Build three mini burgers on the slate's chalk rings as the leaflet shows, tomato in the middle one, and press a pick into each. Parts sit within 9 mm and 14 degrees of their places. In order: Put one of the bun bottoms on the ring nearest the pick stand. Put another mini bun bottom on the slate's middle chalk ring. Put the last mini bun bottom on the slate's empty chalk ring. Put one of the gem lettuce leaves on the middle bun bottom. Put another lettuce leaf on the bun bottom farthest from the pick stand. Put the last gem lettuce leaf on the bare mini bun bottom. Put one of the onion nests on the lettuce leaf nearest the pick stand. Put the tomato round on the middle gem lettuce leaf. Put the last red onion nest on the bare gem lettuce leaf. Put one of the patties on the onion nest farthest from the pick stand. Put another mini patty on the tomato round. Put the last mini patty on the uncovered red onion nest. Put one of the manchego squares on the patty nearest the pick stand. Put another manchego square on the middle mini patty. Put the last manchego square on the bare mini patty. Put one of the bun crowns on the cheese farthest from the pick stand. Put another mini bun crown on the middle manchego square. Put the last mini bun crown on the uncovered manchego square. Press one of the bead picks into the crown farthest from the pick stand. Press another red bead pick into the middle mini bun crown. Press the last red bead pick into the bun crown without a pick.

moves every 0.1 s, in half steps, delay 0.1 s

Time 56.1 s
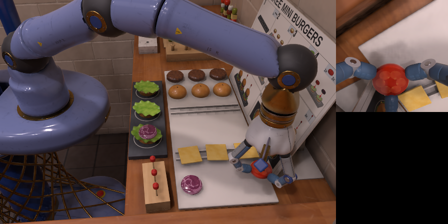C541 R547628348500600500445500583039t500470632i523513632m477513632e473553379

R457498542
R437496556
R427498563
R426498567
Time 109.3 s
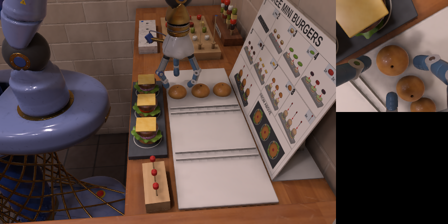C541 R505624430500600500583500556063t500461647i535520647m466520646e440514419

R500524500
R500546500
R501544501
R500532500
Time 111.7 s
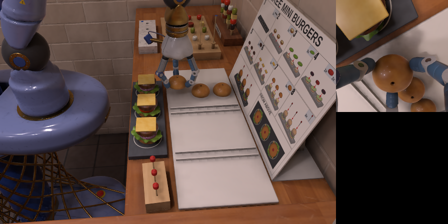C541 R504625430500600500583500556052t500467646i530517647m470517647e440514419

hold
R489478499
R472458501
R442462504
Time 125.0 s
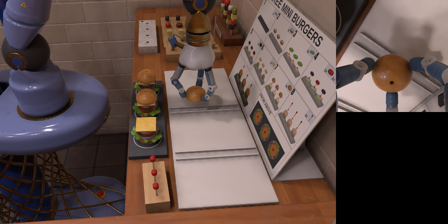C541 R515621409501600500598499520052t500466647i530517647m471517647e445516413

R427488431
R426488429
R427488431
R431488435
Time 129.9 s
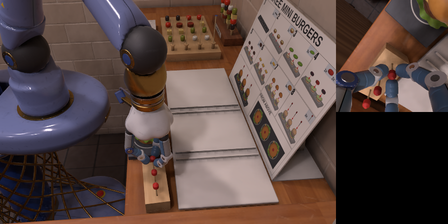C541 R490622352500600500597500524011t500487647i512507647m488507647e438515397

Rt500502499i496498498m504498498
Rt500505496i492495494m508495494
Rt500508494i488493492m512493492
Rt500509495
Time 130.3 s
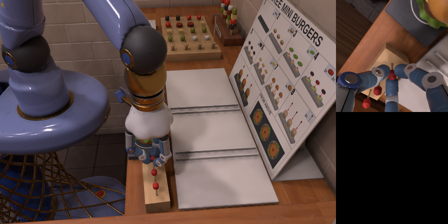C541 R490622352500600500597500524008t500488647i511506647m490506647e438515397

R500496500
R500474500
R499448501
R496426514
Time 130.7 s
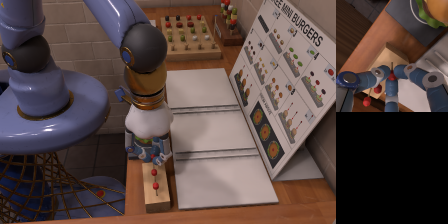C541 R490619352500600500597500524007t500489646i510506647m490505647e437515398

R495414531
R494428559
R491450586
R489470601
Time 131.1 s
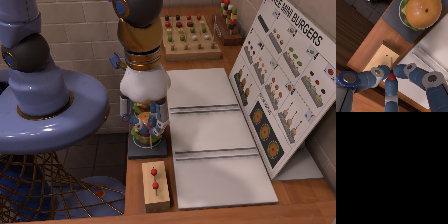C541 R489603360501600499597500524007t500489646i510506647m490505647e427510405

R488484607
R490492609
R490494609
R487494608
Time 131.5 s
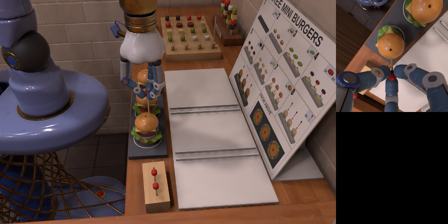C541 R487598382501600499597500524007t500489646i510506647m490505647e416508412

R487494606
R488492607
R488494607
R487494608
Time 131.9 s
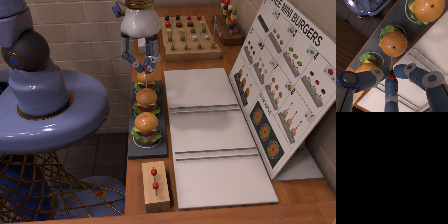C541 R484597406500600498597500524007t500489646i510506647m490505647e407507416

R489496604
R491508580
R496518555
R496514528
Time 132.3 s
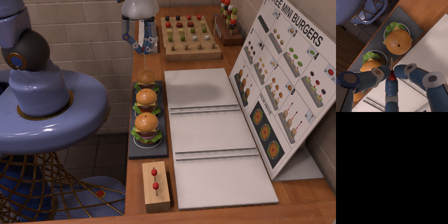C541 R482596427501600498597500524007t500489646i510506647m490505647e405507418

R498504510503500500500
hold
hold
R503504500
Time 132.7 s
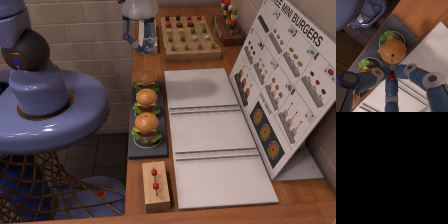C541 R481598431500600500597500524007t500489646i510506647m490505647e406507418

R504508502
R503510500
R500510500
R501510499
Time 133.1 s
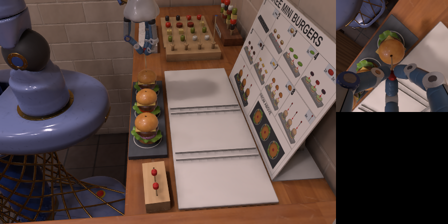C541 R482600431500600500597500524007t500489646i510506647m490505647e407507418

R503514497
R501520499
R500522500
R500522500
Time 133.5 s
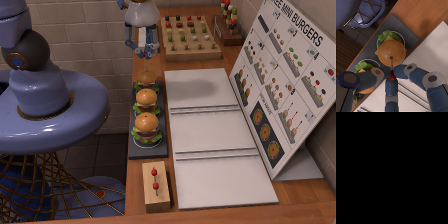C541 R482604431500600500597500524007t500489646i510506647m490505647e409507418

R499522501
R499514501
Rm511495494
hold
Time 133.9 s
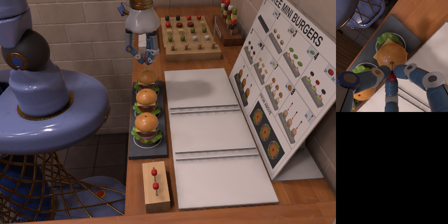C541 R482607431500600500597500524006t500489646i510505647m490505646e411507418

hold
Rt500504498i494497497m506498497
R501502499t500499500i499500500m500499500
Ri501500500m499500500
R500502500t500498500i501501500m499501500
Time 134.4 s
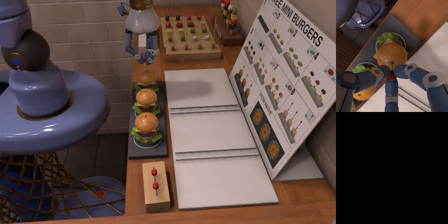C541 R482607431500600500597500524009t500488647i511506647m489505647e411507418

Rt500498500i502501500m499501500
R500494500t500497500i502501500m498502500
R500474500t500495500i505503500m495503500
R500456492
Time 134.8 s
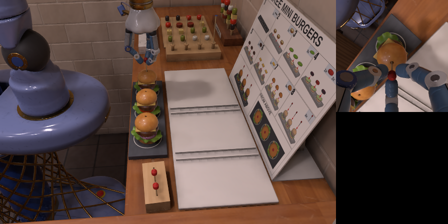C541 R482605431500600500597500524015t500484647i514508647m486507647e409507418

R503456462t500497500i503502500m497502500
R508468428
R511492407
R511512399
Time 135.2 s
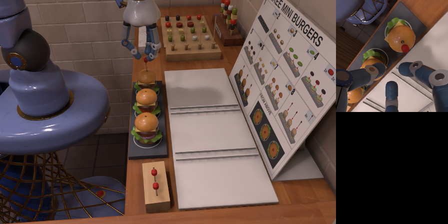C541 R483598420500600500597500524022t500481647i517509647m484509647e406507417

R511520396
R512520393
R512520393
R512522393
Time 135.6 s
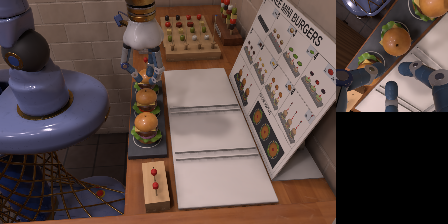C541 R486603394500600501597500524022t500481647i517509647m484509647e414508414

R512522393
R512520393
R512520393
R512522393
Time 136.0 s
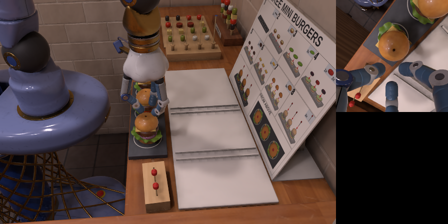C541 R489607370500600501597500524022t500481647i517509647m484509647e425510407

R512522393
R511522396
R509524414
R506526435
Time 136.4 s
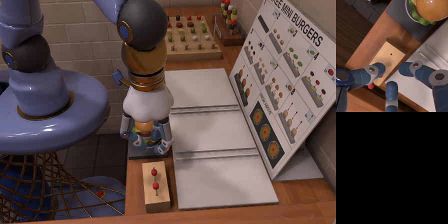C541 R491611350500600501597500524022t500481647i517509647m483509647e434513400

R503518465
hold
hold
hold
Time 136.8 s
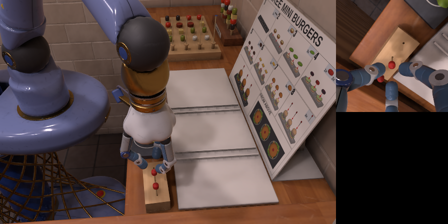C541 R491614344500600500597500524022t500481647i517509647m483509647e439516395

R501516499
R500532497
R499534499
R500528500
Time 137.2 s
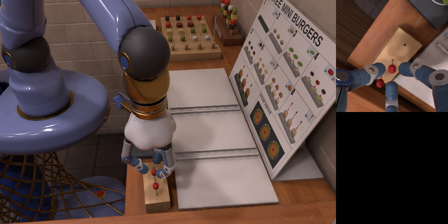C541 R491619343500600500597500524022t500481647i517509647m483509647e440517394

R500516500
hold
hold
hold
Rt500505500i495497500m505498500
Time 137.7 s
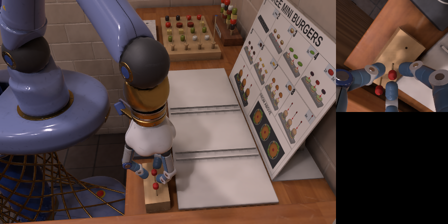C541 R491622343500600500597500524022t500481647i517509647m483509647e441518393

hold
Rt500505500i495497500m505497500
Rt500505500i494497500m505497500
Rt500505500i495497500m505497500
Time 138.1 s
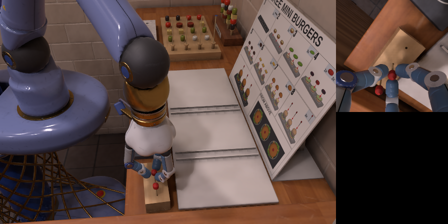C541 R491622343500600500597500524010t500487647i511506647m489507647e441518393

Rt500503500i498499499m503498500
R500488500t500503498i494497496m505497497
R500466500t500506496i490494494m509495494
R498444510
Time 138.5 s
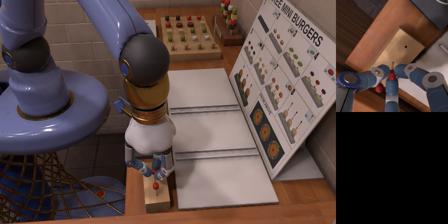C541 R491618343500600500597500524008t500488647i510506647m490506647e440517394

R496428525i491495495
R493432549
R490452576t500507496i490495494m509495494
R489470593t500508496i489494493m510494494
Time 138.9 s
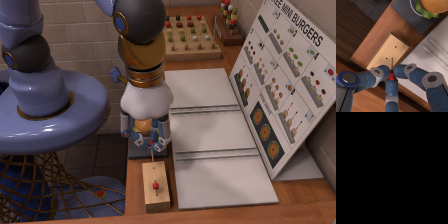C541 R490605354501600500597500524007t500488646i510505647m490506646e431512402

R487476600i488494493m511494494
R487478600
R486480598i489494494
R486480598
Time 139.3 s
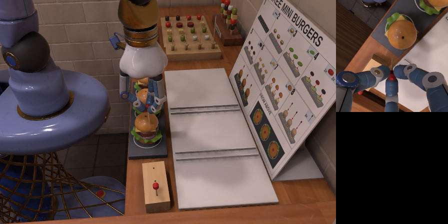C541 R487600373501600499597500524007t500489646i510506646m490505646e421509409

R487478600
R487478600
R488480597
R490494582
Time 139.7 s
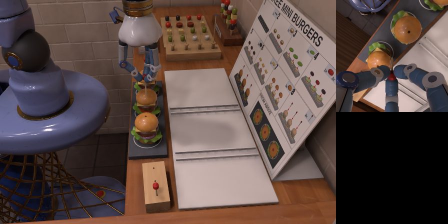C541 R484595398500600499597500524007t500489646i510506647m490505646e408507416

R494516556
R497524532
Rt500507497i491494495m509495495
Rt500506497i492495495m508496495
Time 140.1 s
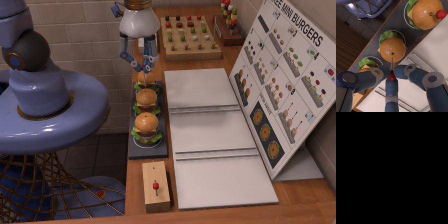C541 R483598406500600499597500524007t500488646i510505647m490505646e407507416

R500500500i492495496m508496496
hold
R500506500
R499512501
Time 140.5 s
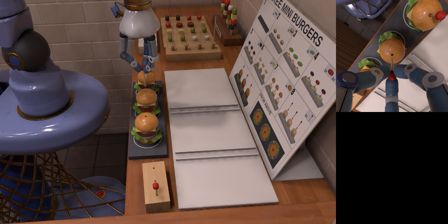C541 R483599406500600500597500524007t500488646i510505647m490506646e407507416

R500516500
R501516499
R501516499
R500520500
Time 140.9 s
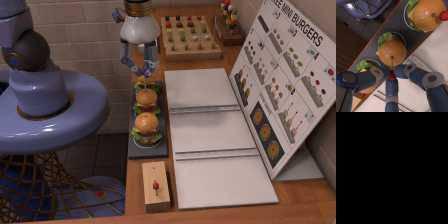C541 R483602406500600500597500524007t500488646i510505647m490506646e408507416

R500524500
R500524500
R500518500
hold
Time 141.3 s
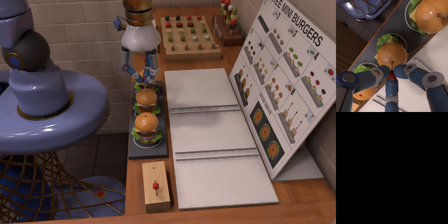C541 R483607406500600500597500524007t500489646i510505647m490506646e411507416

hold
R500504500t500507497i489494494m510495495
R500506500t500508496i488493493m511494493
hold
Rm511494494
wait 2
Rt500504498i494497497m506497497
R500502500t500499500i499500500m501500500
Ri501500500m499500500
Rt500499500i501501500m499501500
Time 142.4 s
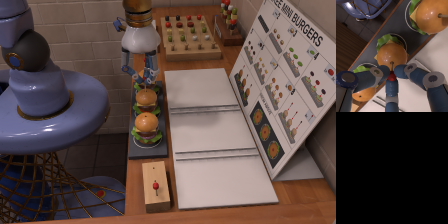C541 R483607406500600500597500524009t500488646i511506647m490506646e411507416

Rt500498500i502501500m498501500
R500496500t500497500i502501500m498501500
R500476500t500495500i505503500m495503500
R500456494
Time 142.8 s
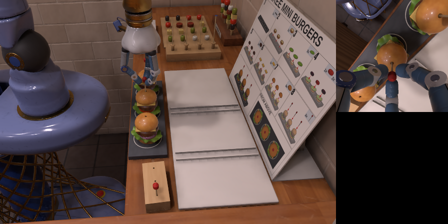C541 R483607406500600500597500524014t500485646i513507647m487507646e411507416

R503448470m497502500
R510452442
R513482419
R514512404
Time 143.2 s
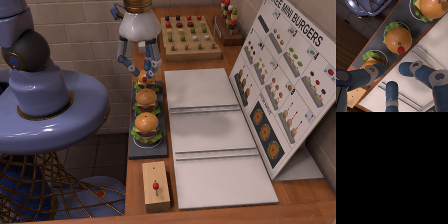C541 R484596397500600500597500524022t500482646i517510647m484509646e409507416

R513526400
R513532400
R513532400
R514532399
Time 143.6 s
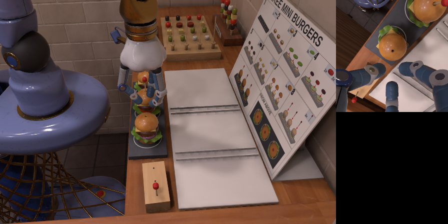C541 R488603372500600501597500524022t500482646i517510647m484509646e422509409

R514532399
R514532399
R511532399
R511530401
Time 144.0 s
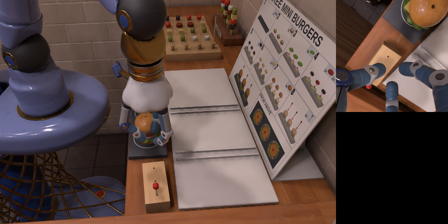C541 R491610350500600501597500524022t500482646i517510647m484509646e435514399

R512526414
R511522431
R505514461
hold
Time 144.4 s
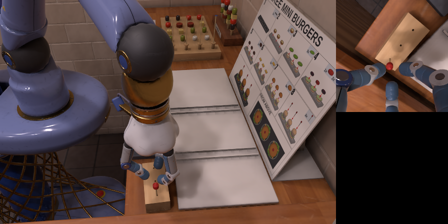C541 R492614336500600501597500524022t500482646i517510647m484509646e442519391

hold
hold
R500516500
R500532500
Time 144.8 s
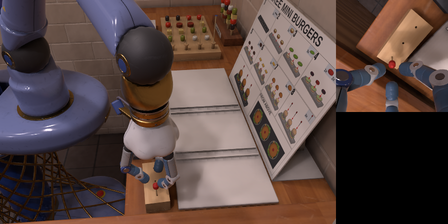C541 R492615335500600500597500524022t500482646i517510647m484509646e442519390

R500534500
R500528500
R499516501
R500504500
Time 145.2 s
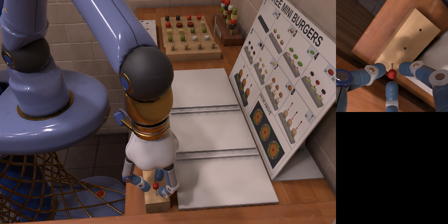C541 R492622335500600500597500524022t500482646i517510647m484509646e444521389

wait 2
Rt500502500i497498499m502499500
R500500500t500504500i495497499m504498500
Ri495497500
Rt500504500i496498500m504497500
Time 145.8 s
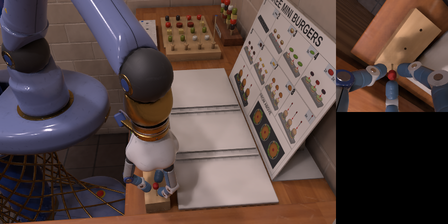C541 R492622335500600500597500524016t500484646i514508646m486508647e444521389

Rt500504500i496498500m504497500
Rt500504501i495498500m504497500
Rt500502501i495498500m502499500
Rt500502499i496498498m504498498
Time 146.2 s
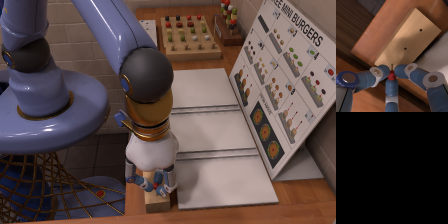C541 R492622335500600500597500524009t500488647i511506647m489506647e444521389

Rt500505496i493495495m509495495
Rt500507495i491494493m510494493
R500496500t500505497i493496495m508496495
R500474500
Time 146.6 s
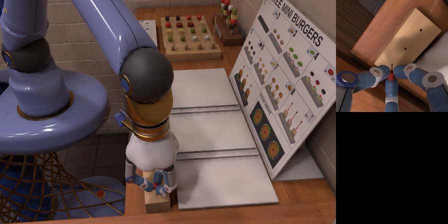C541 R492622335500600500597500524007t500488646i510505646m490505646e444521389

R498450504
R494442529
R491444559t500506497i492496496m508495496
R487452581
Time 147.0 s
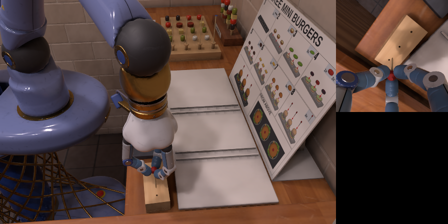C541 R492611340500600500597500524007t500488646i510505646m490506646e440518392

R483460595t500507497i490495495m509494495
R482464600t500508496m510494494
R483464601
R483464598
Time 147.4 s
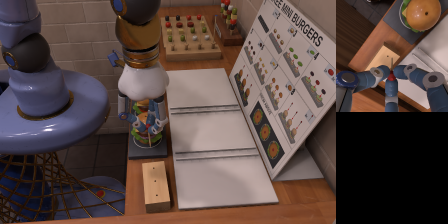C541 R488602360501600499597500524007t500488646i510505646m490505646e428511404

R483470595
R486486574
R492502551
R497506527
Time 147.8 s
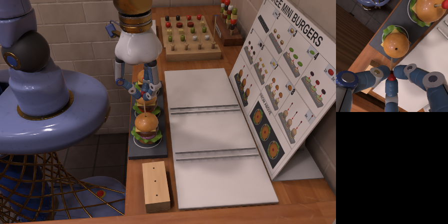C541 R485598379500600499597500524007t500488646i510505646m490505646e416508412

R500502508
hold
hold
R499508501
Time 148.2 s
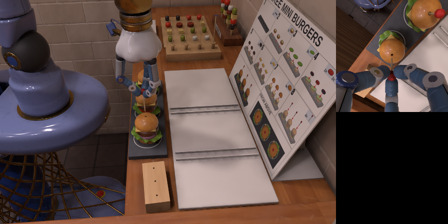C541 R485598381500600500597500524007t500488646i510505646m490505646e415508412

R500516503
R501518501
R501516499
R501518499
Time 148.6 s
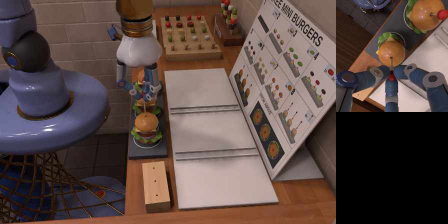C541 R485601381500600500597500524007t500488646i510505646m490505646e416508412

R500522500i491494494
R500524500
R500522500
R500512500
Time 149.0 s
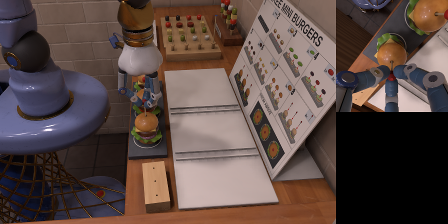C541 R485607381500600500597500524007t500488646i510505646m490505646e418508411

hold
hold
R500504500
R500506500
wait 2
Rt500505498i493496497m507496497
R500502500t500502499i498498499m502499499
Rt500499500i501500500m499500500
Rt500499500i501501500m499500500
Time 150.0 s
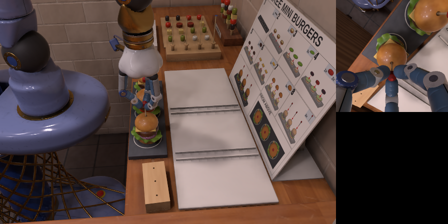C541 R485607381500600500597500524007t500488646i510505646m490506646e418508411

Rt500498500i501501500m499501500
R499498501t500498500i502501500m498501500
R497478500t500494500i505503500m495503500
R494454500t500492500i507504500m492505500
